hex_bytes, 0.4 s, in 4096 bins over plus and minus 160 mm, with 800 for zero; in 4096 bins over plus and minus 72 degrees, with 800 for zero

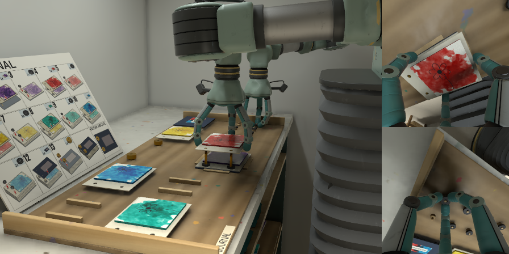R 218 302 1325, 0 100 0, -31 0 -95, 13, tips 0 -15 146, 12 7 145, -13 8 145. L 85 263 972, 0 100 0, 32 0 95, 115, tips 0 64 147, 58 -32 147, -58 -33 147. Base. Camera 325, 0 23 97, 100 0 0

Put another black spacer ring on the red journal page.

800800800800800800FF38008008008008008008008008008037F48798008008004BA80080080080080080080E7FC800800800800
